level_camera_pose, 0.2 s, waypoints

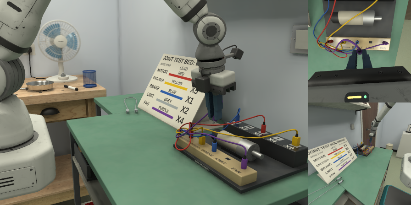R 164 211 687, 16 98 13, 57 2 -82, 13. Base. Camera 372, 0 26 97, 100 -1 0
R541553422516598513557502418013 B500500500

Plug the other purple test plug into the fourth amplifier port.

R557552426530593522554503416000
